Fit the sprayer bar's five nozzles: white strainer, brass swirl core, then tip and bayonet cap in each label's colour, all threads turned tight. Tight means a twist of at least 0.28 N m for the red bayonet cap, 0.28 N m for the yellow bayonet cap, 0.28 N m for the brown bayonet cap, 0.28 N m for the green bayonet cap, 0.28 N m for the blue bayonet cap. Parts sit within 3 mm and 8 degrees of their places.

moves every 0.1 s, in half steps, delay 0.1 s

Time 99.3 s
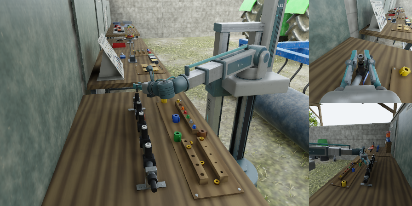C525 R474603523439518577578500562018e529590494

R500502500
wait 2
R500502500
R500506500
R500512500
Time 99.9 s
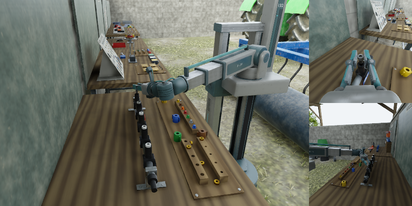C525 R474603523439518577578500562018e529591494

R500514500
R500516500
R500514500
R500516500
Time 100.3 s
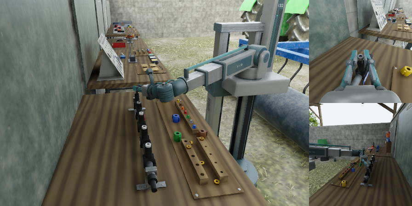C525 R474606523438517577578500563018e529593494

R500516500
R500516500
R500514500
R500514500
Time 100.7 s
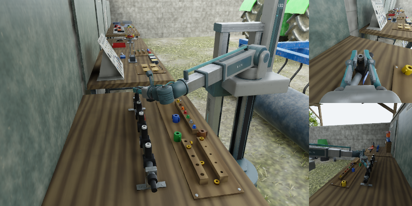C525 R474608523438517577578500563018e529595494

R500514500
R500514500
R500510500
hold
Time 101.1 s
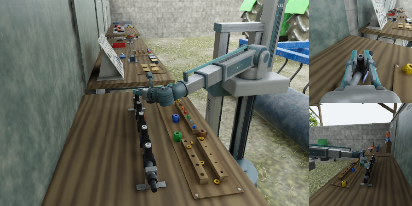C525 R474611523438517577578500563018e528597494

hold
R500502500500500500513
hold
hold
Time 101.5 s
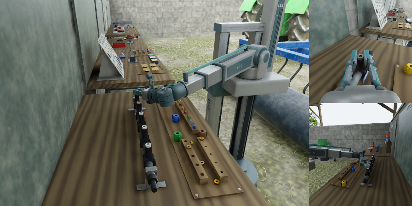C525 R474611523438517577578500563024e529597494

hold
R502496499
R507484493499498498500
R515472483498496494500
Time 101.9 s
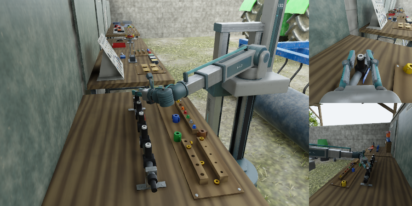C525 R474610523438518577578500563031e529597494

R535468459494490485500
R553474436491486477500
R573486415487478467500
R582494404484474460500
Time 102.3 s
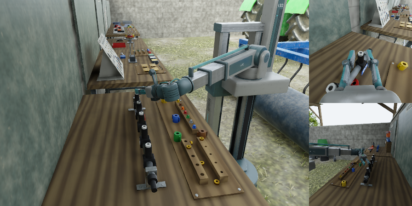C525 R481606514436528571573494568031e537588490

R587502398481468452500
R588506395480466446500
R590512394479462442500
R590516394478462440500
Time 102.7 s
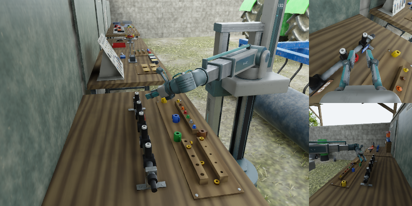C525 R496607497436554555556484582031e550576484

R590520394477460438500
R590522394476460437500
R592526395474458435500
R591528396474460435500
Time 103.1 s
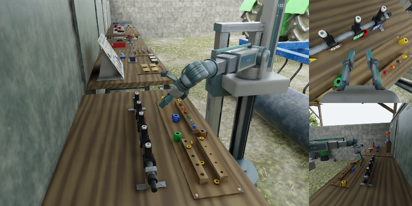C525 R511610480449580532529480594031e556566480

R591534396476460437500
R589538397478462440500
R587548401480464443500
R583556406481468448500
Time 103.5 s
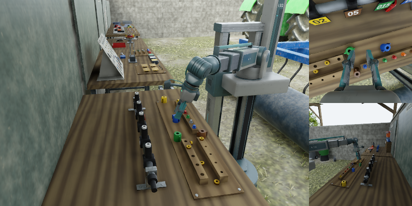C525 R526616463475596512501488599031e556564475

R574568417483472454500
R560574432485478461500
R540572455489484474500
R522564475493490483500
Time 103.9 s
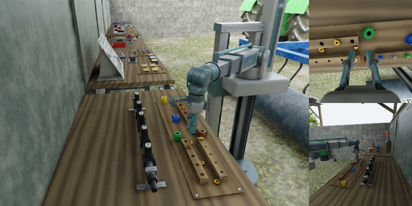C525 R536627450497600502485498599031e554571469

R509542492496494491500
hold
hold
hold
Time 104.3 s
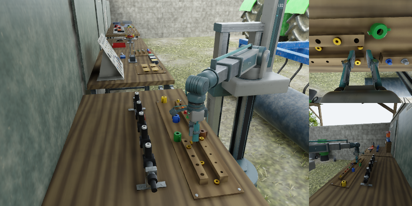C525 R538633449501600500483500598031e553576469

hold
R500516500
R500530500501502497500
R502538499
R499532498
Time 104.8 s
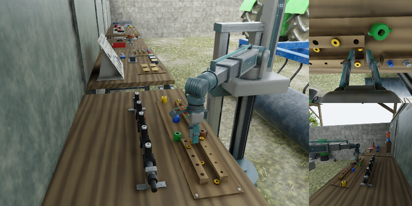C525 R538636449502600500483500599031e552579469

R500522500500500500500
R500512500500500500483
R500506500
hold
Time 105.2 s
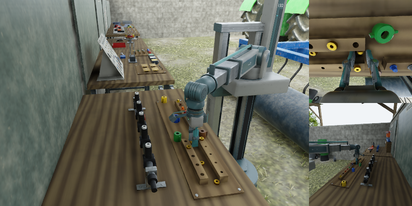C525 R538639449502600500483500599023e552581468

hold
R500496500
R500476500
R498448504496504498495
